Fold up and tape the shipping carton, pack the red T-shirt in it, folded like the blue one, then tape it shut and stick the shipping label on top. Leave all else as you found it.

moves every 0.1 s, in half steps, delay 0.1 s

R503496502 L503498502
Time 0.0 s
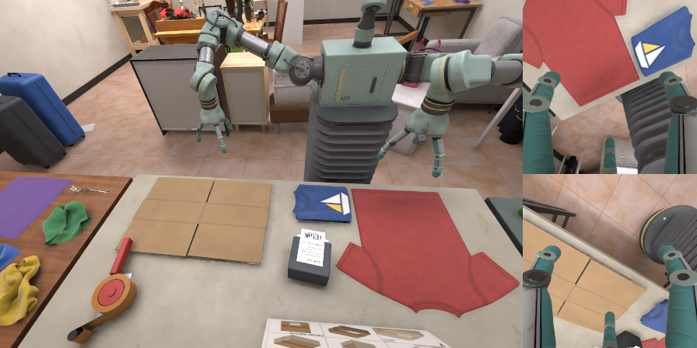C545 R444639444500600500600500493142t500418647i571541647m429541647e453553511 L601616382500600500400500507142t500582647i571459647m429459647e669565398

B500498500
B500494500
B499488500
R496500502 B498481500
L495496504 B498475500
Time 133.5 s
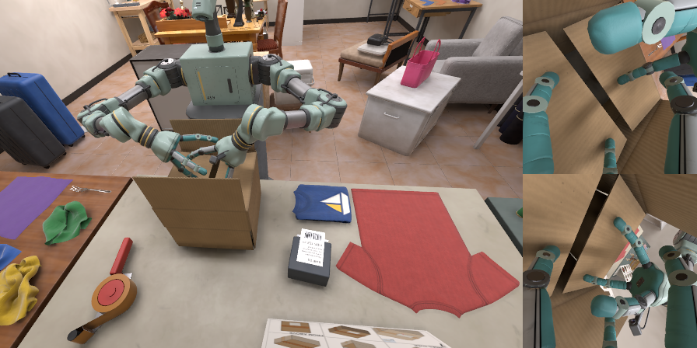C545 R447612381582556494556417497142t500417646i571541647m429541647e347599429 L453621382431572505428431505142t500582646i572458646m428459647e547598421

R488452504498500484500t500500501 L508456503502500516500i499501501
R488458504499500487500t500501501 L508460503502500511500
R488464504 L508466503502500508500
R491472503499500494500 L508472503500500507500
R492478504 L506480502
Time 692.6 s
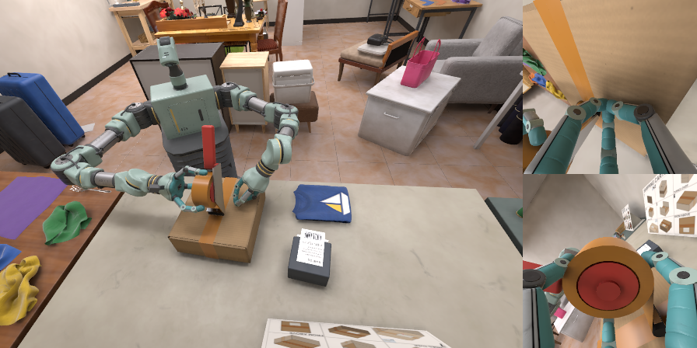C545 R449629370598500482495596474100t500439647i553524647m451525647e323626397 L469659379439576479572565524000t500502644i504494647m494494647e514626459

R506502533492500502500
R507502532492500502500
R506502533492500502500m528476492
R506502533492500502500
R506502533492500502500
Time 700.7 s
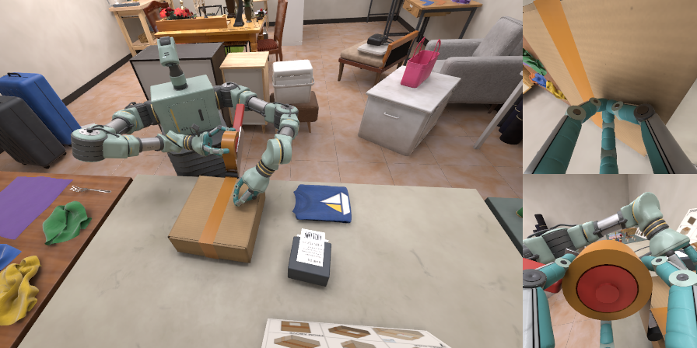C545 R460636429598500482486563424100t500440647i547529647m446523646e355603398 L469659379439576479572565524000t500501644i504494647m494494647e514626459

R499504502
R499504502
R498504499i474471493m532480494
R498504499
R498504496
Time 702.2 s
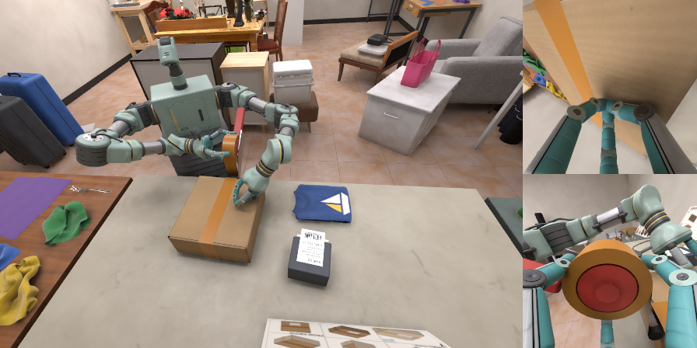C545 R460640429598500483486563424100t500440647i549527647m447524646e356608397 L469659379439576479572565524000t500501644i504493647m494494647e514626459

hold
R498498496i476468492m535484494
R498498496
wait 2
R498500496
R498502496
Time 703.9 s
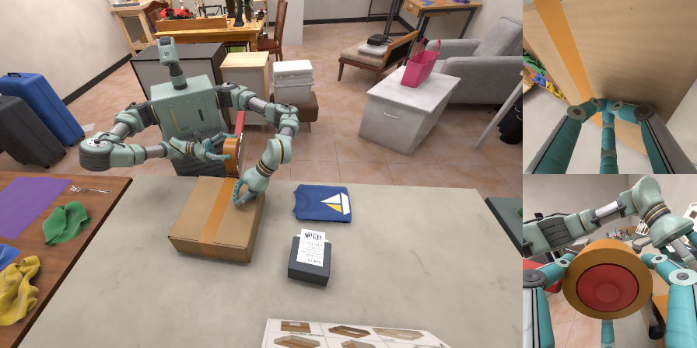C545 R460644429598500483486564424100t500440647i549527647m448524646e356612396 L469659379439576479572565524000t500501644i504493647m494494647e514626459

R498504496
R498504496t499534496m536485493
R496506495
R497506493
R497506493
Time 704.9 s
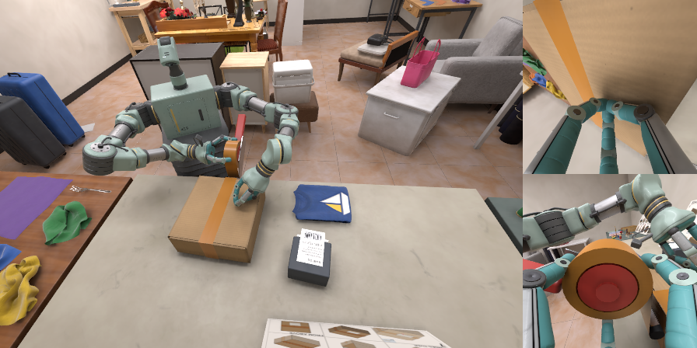C545 R460648429598500483486564424100t500440647i550526647m448525646e357616395 L469659379439576479572565524000t500501644i504493647m494494647e514626459

R497504493t499534496i476468492m537485493
R497506493
R497506493
R497504493
R497504493
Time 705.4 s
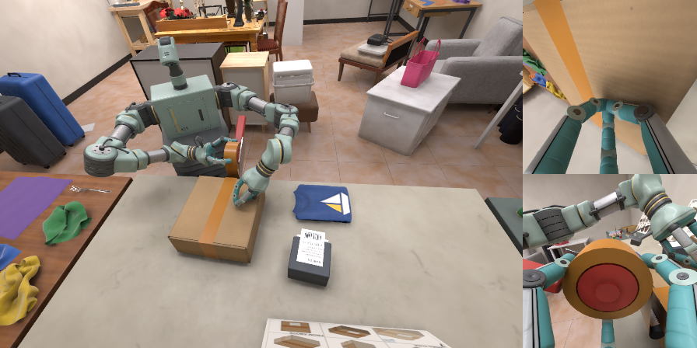C545 R460650429598500483486564424100t500440647i550526647m448525646e357618395 L469659379439576479572565524000t500501644i504493647m494494647e514626459

R497504493
hold
hold
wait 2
R497496493497500501500
R497494491500500500500
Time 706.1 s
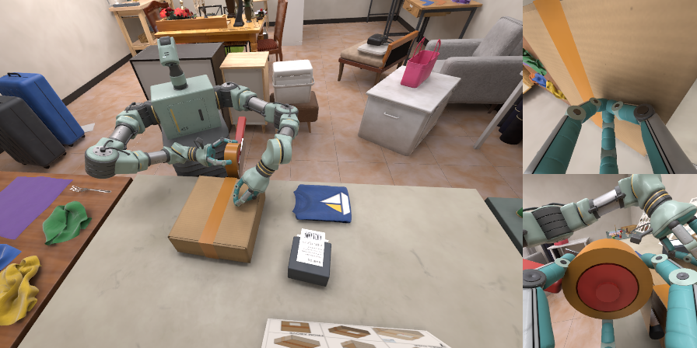C545 R460651429598500483487564424100t500440647i550526647m448525646e357619395 L469659379439576479572565524000t500501644i504493647m494494647e514626459

R498492489501502498500
R496492488504502498500
R496490485506500499500
R495488482508500498500
R494488481509500497500
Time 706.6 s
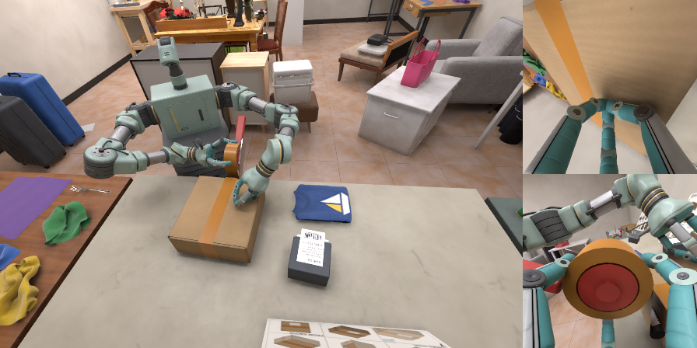C545 R460650428598501483487568428100t500440647i551526647m449525647e356619394 L469659379439576479572565524000t500501644i504493647m494494647e514626459

R494488481509502497500e483492500
R495490482509500497500
R495490482509500497500
R495490482511500498500
R495490482511502498500
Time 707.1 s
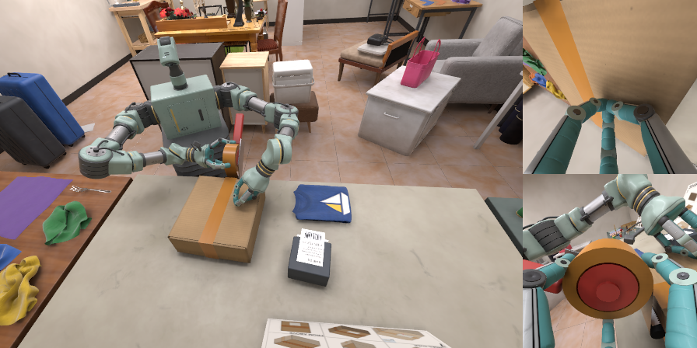C545 R459649425599501483489576436100t500440647i551526647m449525647e351619394 L469659379439576479572565524000t500501644i504493647m494494647e514626459

R495490482511502498500
R495490482509500497500
R494490481511500495500
R494492481512500496500
R494492484511502498500
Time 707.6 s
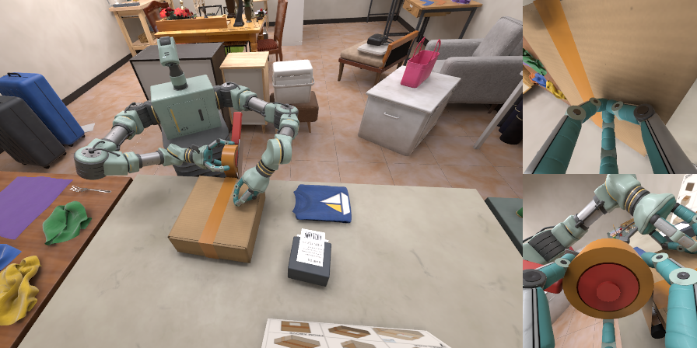C545 R459647423599500483490583445100t500440647i552526647m450526647e347620394 L469659379439576479572565524000t500501644i504493647m494494647e514626459

R496492485509500497500
R496492485508500498500
R495494487507500497500
R496494488506502499500
hold
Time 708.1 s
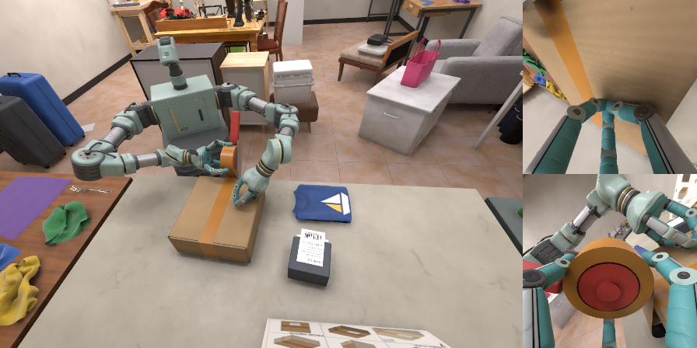C545 R458647421599500483492588454100t500440647i552525647m450526647e345621394 L469659379439576479572565524000t500501644i504493647m494494647e514626459

R497496491500500500500t499534496i473471492m534482492
R496496492498500499500
R497496493
hold
hold
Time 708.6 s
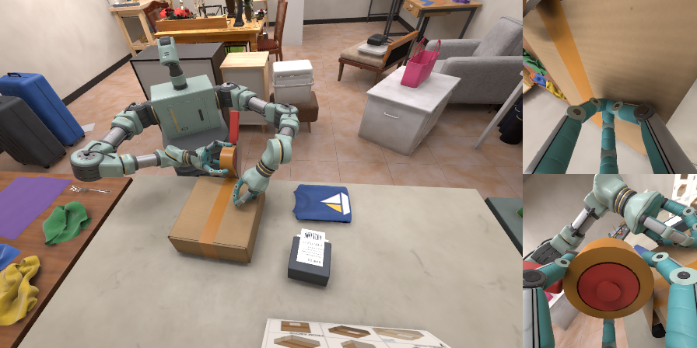C545 R458646420599500483492589456100t500440647i552525647m450526647e344622394 L469659379439576479572565524000t500501644i504493647m494494647e514626459

R498496499
R499496502
R500494510
R502492518t499534496i472472493m533480493
R503488524
R504486527t499533495i469474493m531478492
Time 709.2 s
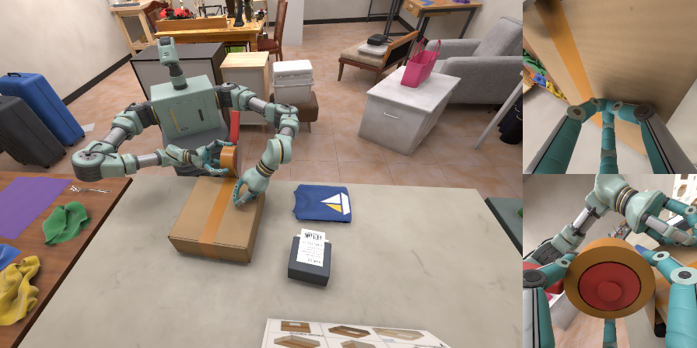C545 R459646421598500482492589455100t500441647i555525646m453528647e346622394 L469659379439576479572565524000t500501644i504493647m494494647e514626459

R503478524497500501500i467475493m529476492
R502470518494500501500
R501460513i466477494m528475493e510456507
R499456512494500501500
R500454507t500532496i466477494m528474492
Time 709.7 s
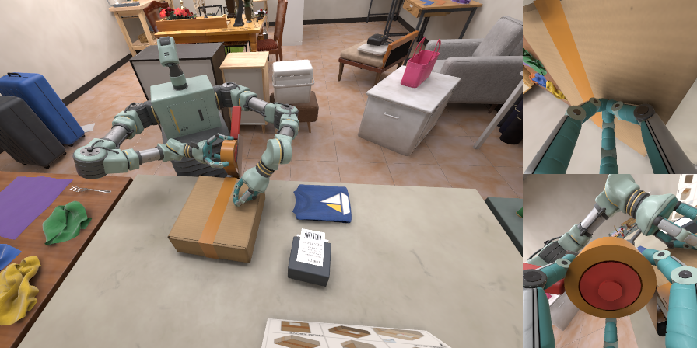C545 R459641426598500482491588453100t500442647i555525646m454529647e350615395 L469659379439576479572565524000t500501644i504493647m494494647e514626459

R498456503
R498458499
R498458496i466477494m528473492
R498454496
R498456496
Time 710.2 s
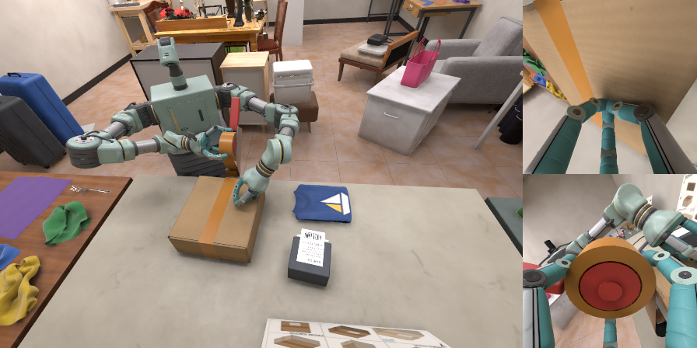C545 R459633426598500482491587451100t500442647i555525647m453528647e349608396 L469659379439576479572565524000t500501644i504493647m494494647e514626459

R497460493i467478494m528473492
R497468493
R499476494
R499482497
hold
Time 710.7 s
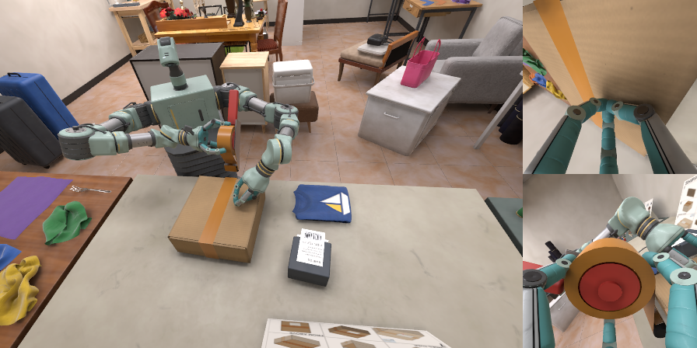C545 R459626425598501482491587451100t500442647i553527647m451527646e346601398 L469659379439576479572565524000t500501644i504493647m494494647e514626459

R498492499
hold
Ri467478494m529473492
hold
hold
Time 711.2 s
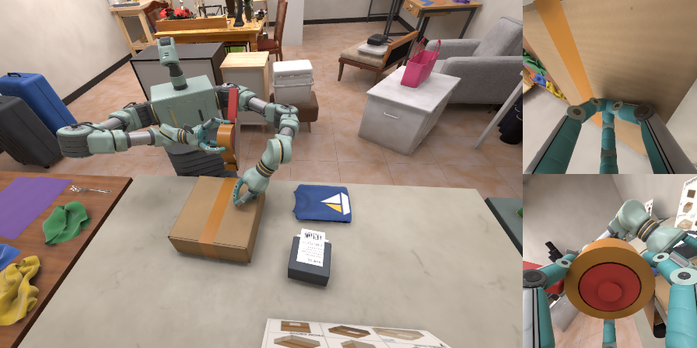C545 R459625425598500482491587451100t500442647i553527647m450527646e346600399 L469659379439576479572565524000t500501644i504493647m494494647e514626459

hold
hold
R498500496
R499500494
hold
hold
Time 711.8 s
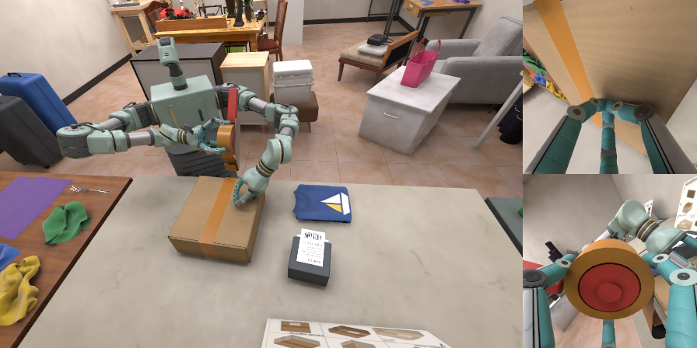C545 R459625424598500482491587451100t500442647i551528647m449526646e345601399 L469659379439576479572565524000t500501644i504493647m494494647e514626459

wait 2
R498496499
R497496498 L494520501
R496494495i469476493 L494518501
R496492495 L494514501
R497490493 L494512501
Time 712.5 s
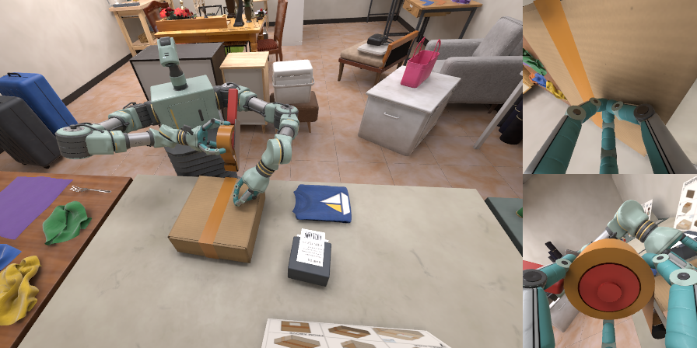C545 R459625423598501482491587451100t500442647i551528647m449526646e344601399 L469659379439576479572565524000t500502644i504494647m494494647e514626459

R496488492 L496508502
R496488492 L496504502
R494486491 L496498502
R493484488500500500500 L497492501
R492482487 L499486502498502499500t500478484
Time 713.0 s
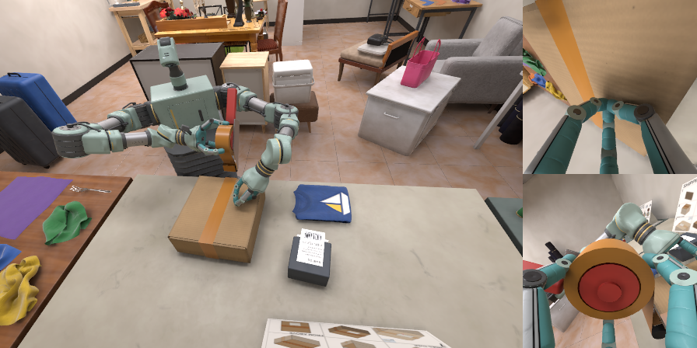C545 R458623421598501482491587451100t500442647i551528647m449526646e342599399 L469658379439577480573564525000t500503645i504495647m494495647e514626459

R492482487 L499482502
R493486493
hold
R497494501500500500500
hold
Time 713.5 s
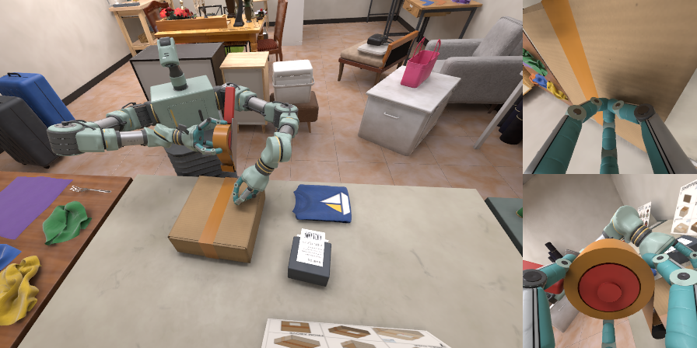C545 R457621419598501482491587451100t500442647i551528647m449526646e339598400 L469656379439577480573564524000t500503645i504495647m494495647e514624459

hold
hold
L498496503
hold
R499496504500500500500 L498496503
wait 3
R495492497 L499490502
R492486490499500502500 L501482503498500499500t500487489i477516479m522515480
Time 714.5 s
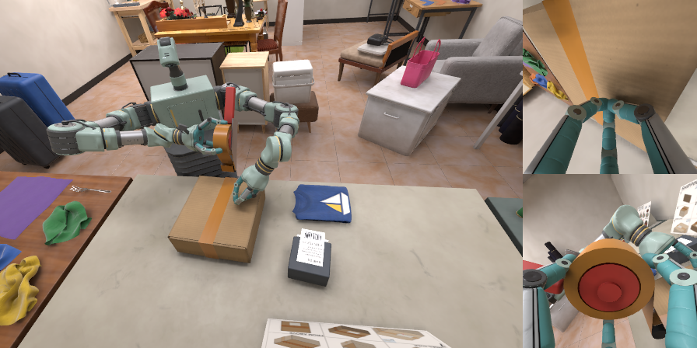C545 R458621419598501482490587451100t500442647i551528647m449526646e339597400 L469656379439577480573564524000t500503645i504495647m494495647e514624459

R488480482i470475493m531475492 L503474502t500506498i498504493m502503494
R486478481498500503500 L503472502497502498500t500518501i514494499m487494499
R485478480 L505474503496502499500t500518502i516491500m486491501
R484480477499500504500 L505476503494504498500m487492503
R484482474499500504500 L508476503491504499500
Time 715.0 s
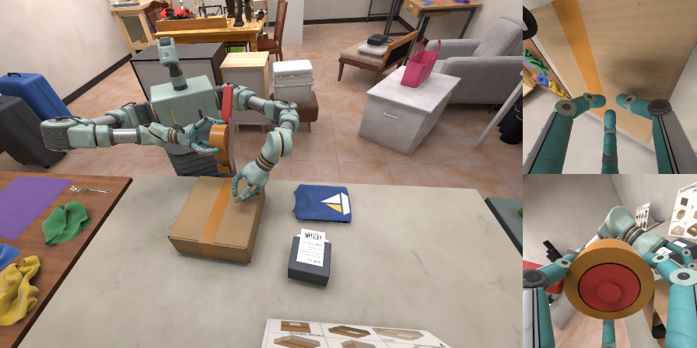C545 R455618414598503482488586450100t500442647i551527647m449526646e333594402 L470651379440577479574564521027t500523646i518489646m482490646e514621459

R482482473497500508500 L508478503489506498500
R479484471496500509500 L508482503485508497500
R478486473495500511500 L509486504482510495500
R477490470495500514500 L512490503478512493500
R476492471494500515500 L515492503476514493500
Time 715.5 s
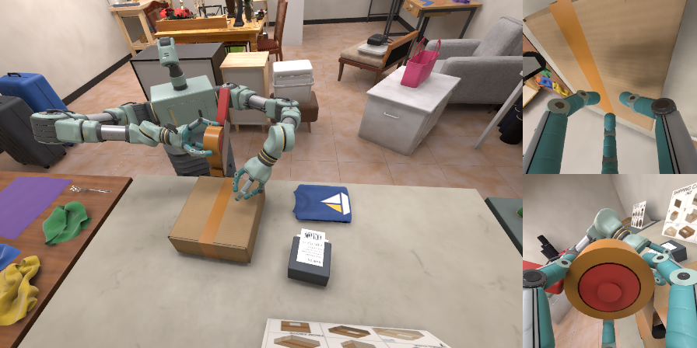C545 R451616408598510482482583448100t500442647i551527647m449526646e327589407 L472648378440576474577563509032t500524646i521488646m480488647e516620462

R474494470494498520500 L518494502474514492500
R471494471493498522500 L519494504472516491500
R470494470491498523500 L522494503469516489500
R467496470491498523500 L525494502467518487500
R464496471490498525500 L528494502466518486500
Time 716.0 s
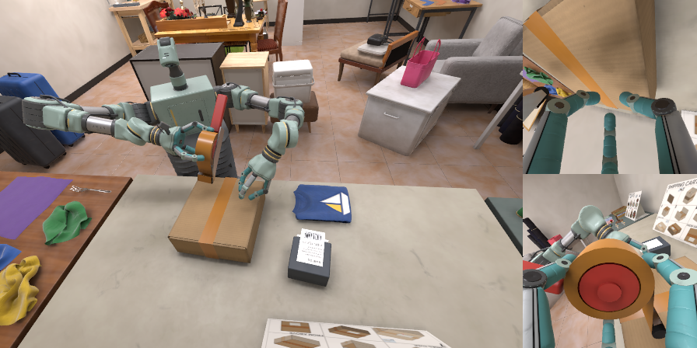C545 R445616401596524483470576443100t500442647i552527647m449526646e322579414 L477647378442574465581557487032t500524646i521488646m479488647e520622466

R463498470490496525500 L529494503466518486500
R460498470491496528500 L530494501464518485500
R458498469491494528500 L532494503465518484500
R456498468491494528500 L535494502464518482500
R455500470491494528500 L537496503465518481500
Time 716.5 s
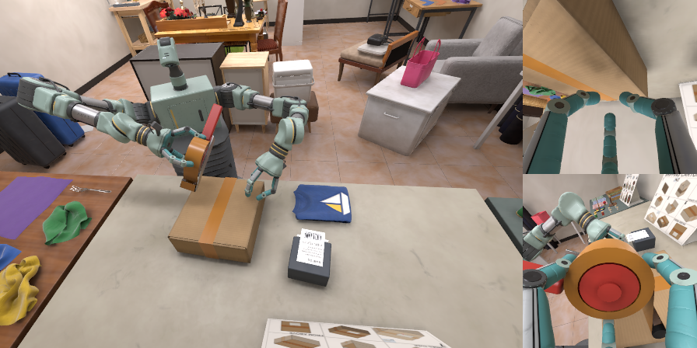C545 R437617394590541484459565436100t500441647i552527647m449526646e320569423 L484647378445570454583541463032t500524646i521488646m479488647e525625472

R455500470491494528500 L537496503463518480500
R457500471493494529500 L535496502464518478500
R455502470494492527500 L538496501466516479500
R454502471494492527500e507492505 L538496501467516477500
R454504471492492526500e501500496 L538496501469514479500
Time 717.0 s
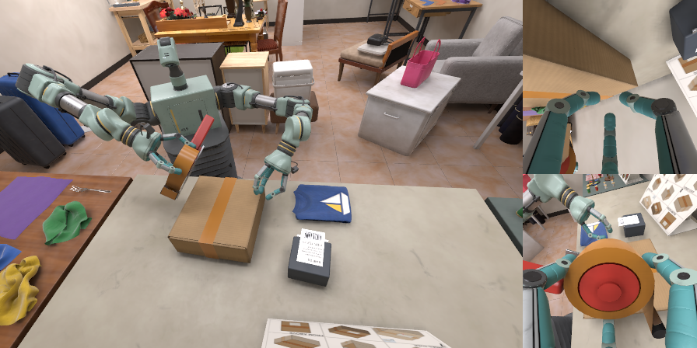C545 R427619387580558486451551430100t500441647i552527647m449526646e321564429 L493646378449565443582515445032t500524646i521488646m479488647e529628478

R454504471493492524500e501506491 L535496502469514479500
R454504471493492524500e499510487 L535496502470514480500
R454506471494492523500e498514484 L535498502471514478500
R456504472494492523500e501516481 L536496500471512478500
R458506474496490524500e502518479 L535496502472512476500
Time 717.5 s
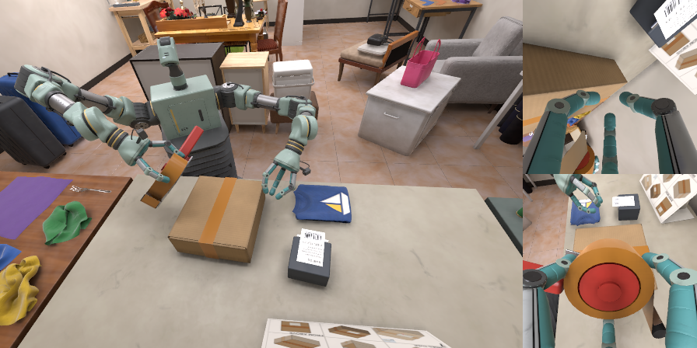C545 R418621381571570488448540425100t500441647i552527647m449526646e320564428 L500646377453560436577492436032t500524646i521488646m479488647e531630482

R458504476495490525500e506518477 L532498503471512475500
R458506476495488525500e509518477 L530498501469512474500
R460506477496488527500e511518476 L529498503469512471500
R461506476496488527500e517518475 L528498502469512471500
R462506477496488527500e520518475 L526498501468512469500
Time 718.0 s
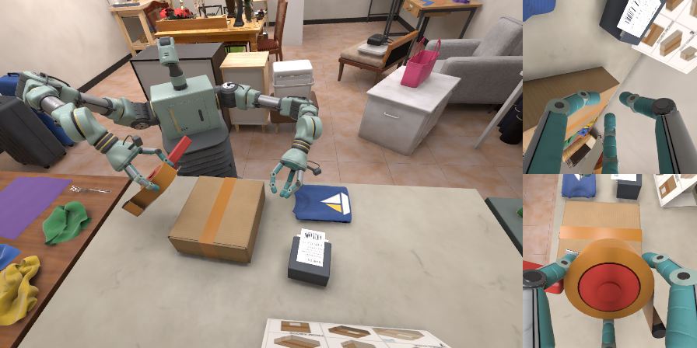C545 R409623375557582490448527419100t500441647i552527647m449526646e320568424 L507646377457554427566464434032t500524646i521488646m479488647e533634487

R464506478496486527500e522516474 L524500500468510469500
R464510478498486528500e525518474 L524504500469510467500
R464512478498486528500e526518472 L524506500469510467500
R464514478499486526500e528520473 L524508500470510465500
R464514478499486526500e528520473 L523508499472508466500
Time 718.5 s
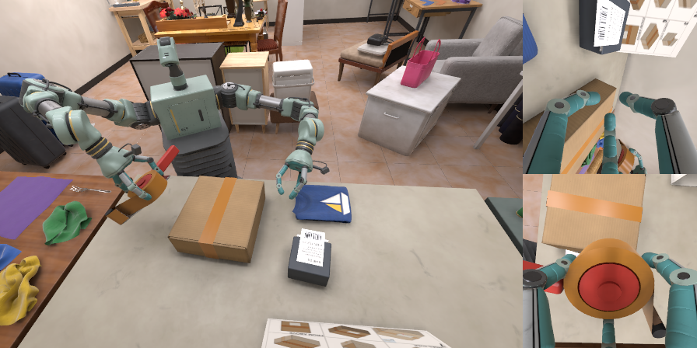C545 R400627369539592494453514413100t500441647i552527647m449526646e324572419 L514647376464545418546433442032t500524646i521488646m479488647e535638493

R466516479499486526500e528520473 L524512497472506466500
R466518479499486526500e528522473 L524514497474506468500
R466520479500486524500e526522472 L522516496475506469500
R465522481501486523500e525524474 L522518496475506469500
R466522482503488521500e522526474 L521518495478504468500
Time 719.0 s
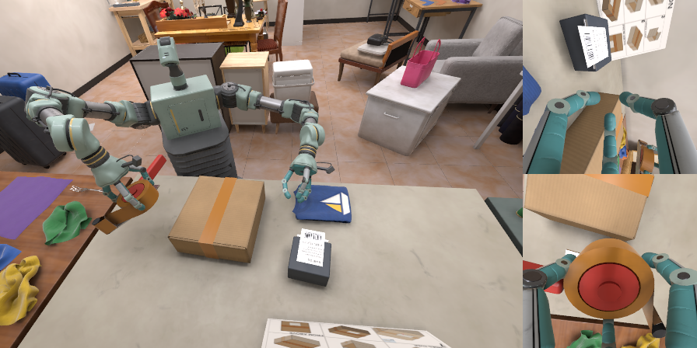C545 R392632363521598497461505408100t500441647i552527647m449526646e329576414 L520651375470537412525414455032t500524646i521488646m479488647e536643496

R466524482501488520500e521528476 L522522496480504469500
R465524481502490518500e519530476 L521520495482502473500
R466526482502490518500e516530477 L522522493482502476500
R466526482502492516500 L520522492486502478500
R468526483501492513500 L519522494486500481500
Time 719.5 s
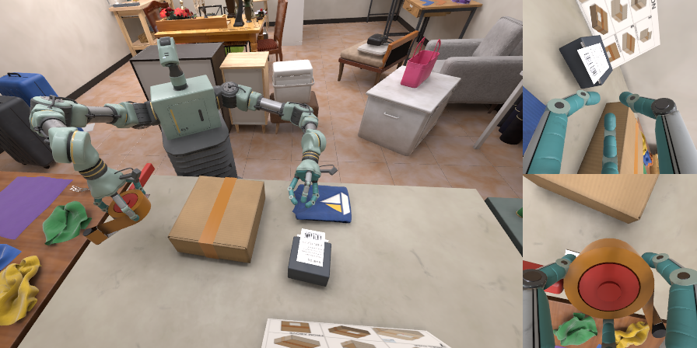C545 R386637359509600499468502405100t500441647i552527647m449526646e330580410 L524655373474531409507406466032t500524646i521488646m479488647e535647497

R468524483502494511500e507528483 L519522494490500483500
R469524486502494508500 L518522495492500487500
R472522488501496506500 L516522494494500491500
R472522488501498506500 L513522495496500492500
R475520490 L513520495
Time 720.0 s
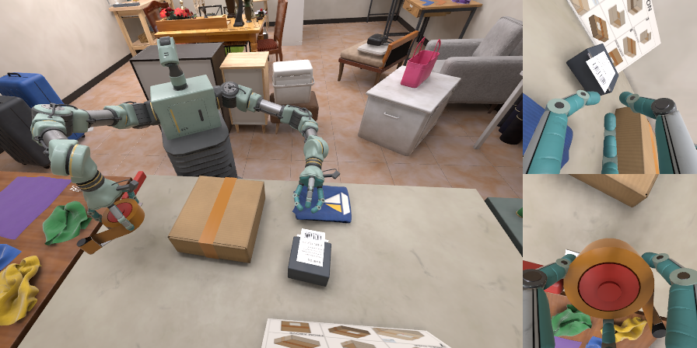C545 R379643355502600500472501404100t500441647i552527647m449526646e330585407 L529661371477528407497404472032t500524646i521488646m479488647e534652496

R477520491501498503500 L512516496498500496500
R478518493 L512516496
R480518491 L509514497498500496500
R481514492 L509512497
R483514493501500503500 L507512497
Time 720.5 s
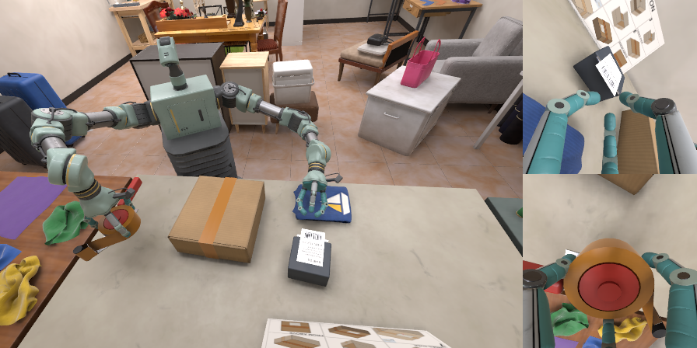C545 R374649353501600500473500404100t500441647i552527647m449526646e328589406 L532665370478527406494404474032t500524646i521488646m479488647e532655495

R485510497 L507510497
R487510498 L506510499
R488506499 L506506499
R489506498 L504506501
R493504500 L503502499498500499500
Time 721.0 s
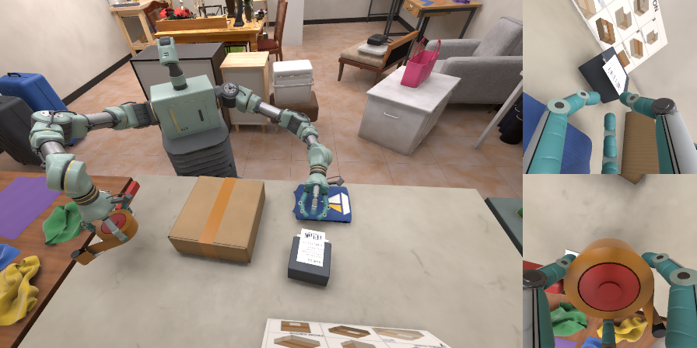C545 R372652351500600500473500404100t500441647i552527647m449526646e327590405 L534668369478527406494404474032t500524646i521488646m479488647e531657493

R493502500 L503502499
Ri469477493
hold
R499496502 L499498502
hold
hold
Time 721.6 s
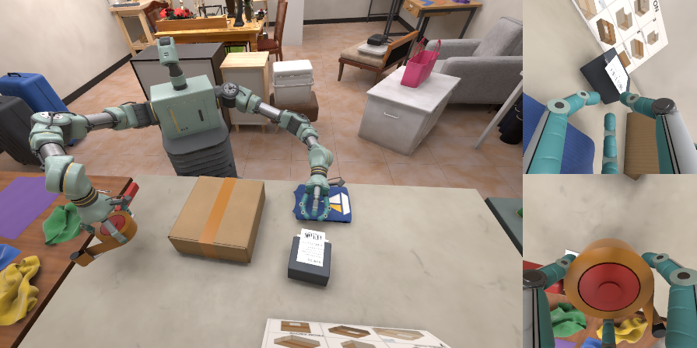C545 R371653351500600500473500404100t500441647i552527647m449526646e327591405 L534669368478527406494404474032t500524646i521488646m479488647e531658493

hold
L497496501
L498496496
L496496488
L495496482
L495496475
L495496472503502499500
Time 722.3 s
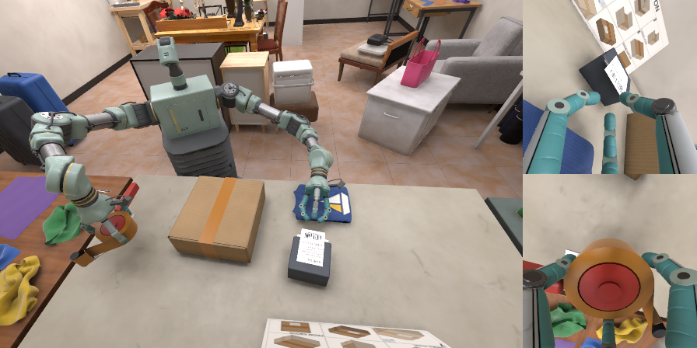C545 R371653351500600500473500404100t500441647i552527647m449526646e327591405 L534669366478527406494404474032t500524646i521488646m479488647e530658489

L494498469
L494498469
L493496468
L493496468
L491496470
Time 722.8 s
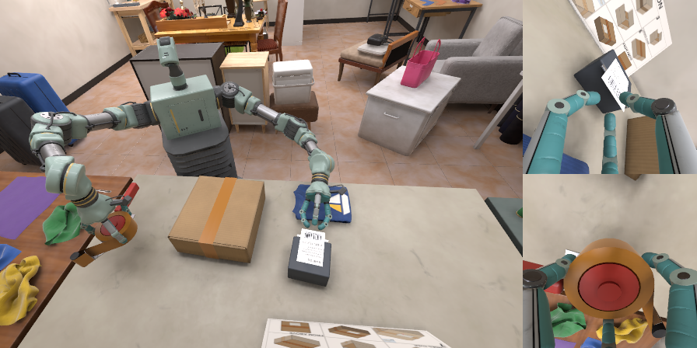C545 R371653351500600500473500404100t500441647i552527647m449526646e327591405 L533669359477528407493404473032t500524646i521488646m479488647e527657483

L489496473
L492496480
L493496488
hold
L497496501
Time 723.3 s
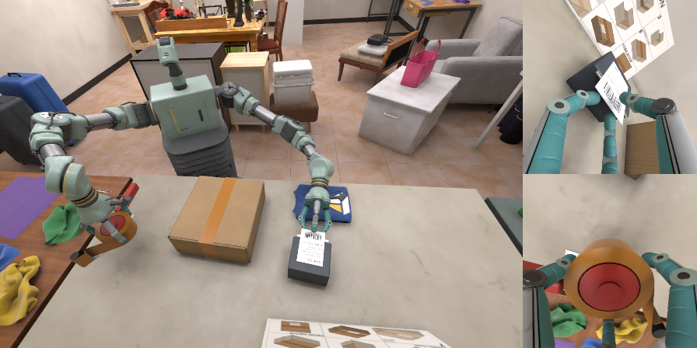C545 R371653351500600500473500404100t500441647i552527647m449526646e327591405 L532669353477528407493404473032t500524646i521488646m479488647e523656476

hold
hold
Lt500496500i497502500m504502500
Lt500495500m505503500
Li497502500
Lt500495500i496502500m505503499
